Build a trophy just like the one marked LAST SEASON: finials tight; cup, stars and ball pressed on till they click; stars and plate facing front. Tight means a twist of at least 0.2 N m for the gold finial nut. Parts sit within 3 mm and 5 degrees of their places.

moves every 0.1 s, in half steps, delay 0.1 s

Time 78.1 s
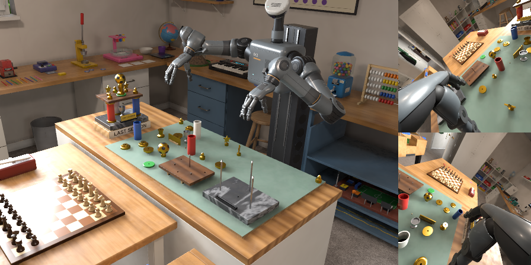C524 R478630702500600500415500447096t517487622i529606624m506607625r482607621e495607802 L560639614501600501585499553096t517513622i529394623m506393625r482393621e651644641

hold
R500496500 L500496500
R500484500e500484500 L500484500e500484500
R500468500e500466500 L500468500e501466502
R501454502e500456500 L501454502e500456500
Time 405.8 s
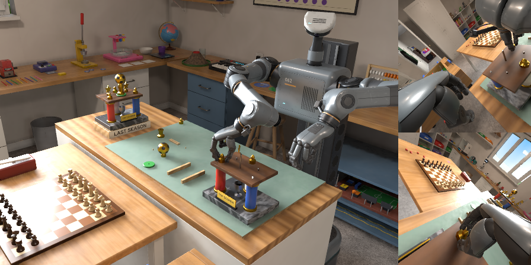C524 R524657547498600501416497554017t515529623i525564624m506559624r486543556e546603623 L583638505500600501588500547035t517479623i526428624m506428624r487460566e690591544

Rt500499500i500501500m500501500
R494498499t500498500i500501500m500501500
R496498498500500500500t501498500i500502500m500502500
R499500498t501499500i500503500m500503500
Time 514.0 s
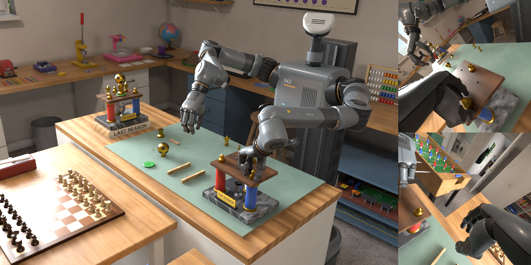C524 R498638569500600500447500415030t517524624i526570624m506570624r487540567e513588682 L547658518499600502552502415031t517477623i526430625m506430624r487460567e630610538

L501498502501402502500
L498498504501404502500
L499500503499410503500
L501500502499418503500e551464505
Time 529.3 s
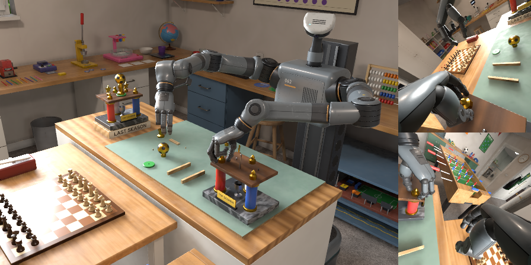C524 R473638566500600500497500400030t517524624i526570624m506570624r487540567e513597669 L523658547498600500598502518031t516477623i526430625m506430625r487460567e637606536

hold
hold
Lt500497500i500503500m500503500
Lt500495500i499506500m500505500
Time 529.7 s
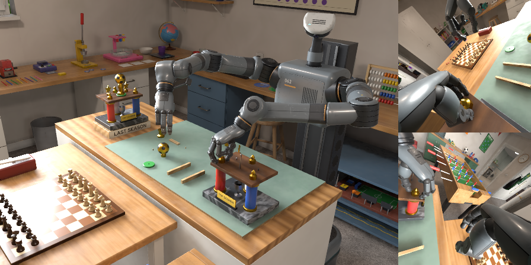C524 R473638566500600500497500400030t517524624i526570624m506570624r487540567e513597669 L522658547497600499595503531030t517477623i526430625m506430625r487460567e636606536

Lm500505500
L500500500t501500500i499506500m500505500
Lt500501500i499506500m500505500
Li500504500m500505500
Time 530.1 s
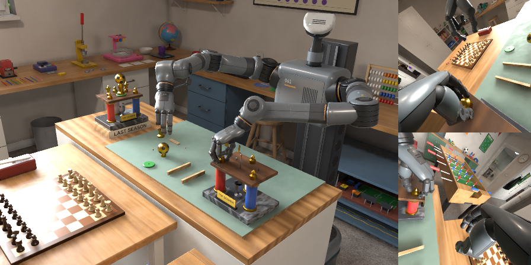C524 R473638566500600500497500400030t517524624i526570624m506570624r487540567e513597669 L522658547497600499595503530022t517475624i525437625m506437625r487460567e636606536

Li500500499m500505500
Lt501492498i500506498m500503498
Lt502477494i499513496m500509496r500500498
Lt503470490i499517495m500512494r500500497
L501498502500506500500m500512494r500500497
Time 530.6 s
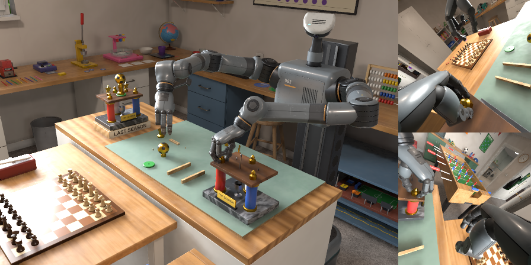C524 R473638566500600500497500400030t517524624i526570624m506570624r487540567e513597669 L522658547497600499595503530017t516473623i525439625m506440624r487460565e636606536

L501500502500534500500i499517494m500513494r500500497e509484499
L502500499500564500500r500500497
L501500502500562500500r500500497
L501500502501534502500t501469488i498520492m500513494r500500497e500498500
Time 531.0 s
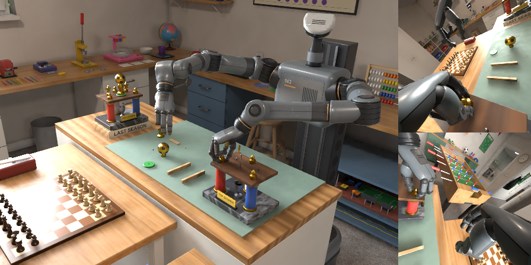C524 R473638566500600500497500400030t517524624i526570624m506570624r487540567e513597669 L522658546497600500600503500016t520472623i525438626m506441624r487460562e637604536

Lt499466486i498523491m500513493
Lt499462483i498524490m500515492r500499497
L501500504t499463483
hold
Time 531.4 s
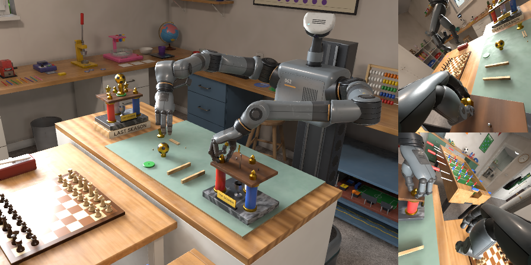C524 R473638566500600500497500400030t517524624i526570624m506570624r487540567e513596669 L522658546496600501600504491016t520472623i525438626m506441624r487459557e637604536

Lr500499499
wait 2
L502500503499528498500t498463483i498524489r500499500
L502500503499552498500
L501500504502538499500
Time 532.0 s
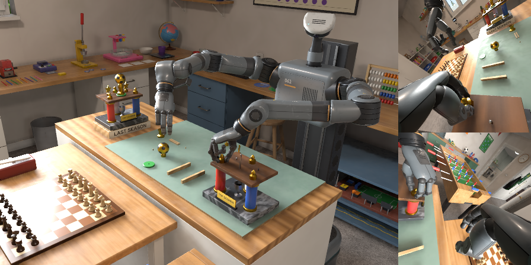C524 R473638566500600500497500400030t517524624i526570624m506570624r487540567e513596669 L522658546497600501596504473016t521472623i525438625m506441624r486457557e636605536

L501498504502514499500
Lt496464484
hold
L501500504t496472490i499519493m500512494
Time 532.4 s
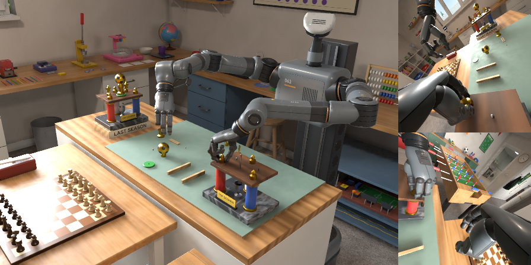C524 R473638565500600500497500400030t517524624i526570624m506570624r487540567e513596669 L522658546497600502595504468016t518472623i525438625m506441624r486457557e635606536

L501502504t503490498i500507498m500504498
Lt505500500i500499500m500499500
Lt505501500i500499500m500498500
L502500506t503501500i500499500m500497500
L502498503t502502500i500498500m500498500
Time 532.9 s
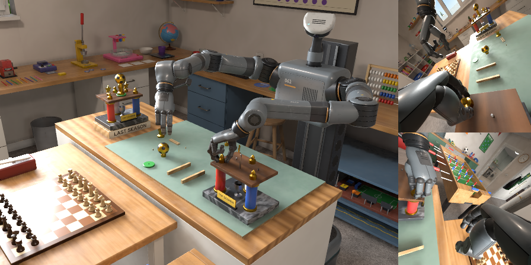C524 R473638566500600500497500400030t517524624i526570624m506570624r487540567e513596669 L522658546497600502594504467020t519474623i525436626m506440624r486457557e635606536

L501496502t501505500i501494499m500493500r500501501
Lt499508500i501492499m500488500r500501505
Lt497504500r500503507
Lt497500500i500497500m500496500r500502507
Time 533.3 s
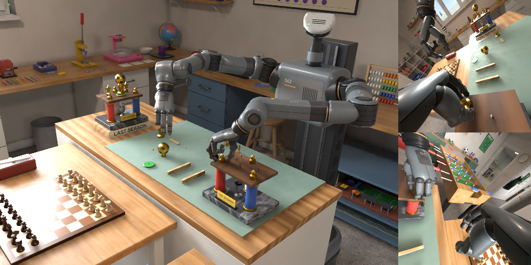C524 R473638566500600500497500400030t517524624i526570624m506570624r487540567e513597669 L522657547497600502594503467031t520479623i526430625m506432624r487458558e635606536

hold
Lr500500503
Rt500496501i501505502m500496498 Li500501500
Rt499485502i501516503m500484487
